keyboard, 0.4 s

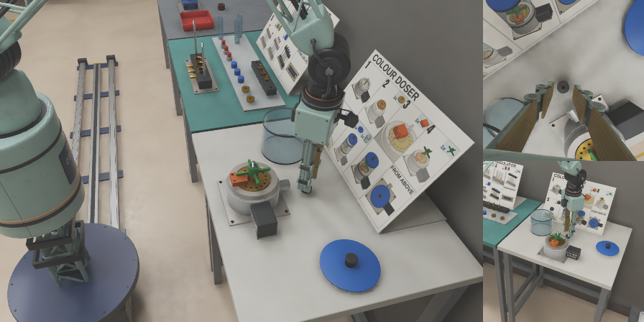R 180 729 731, 0 100 0, -44 0 -90, 44. Base. Camera 786, 1 68 73, 100 -1 0

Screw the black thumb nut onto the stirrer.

> f7
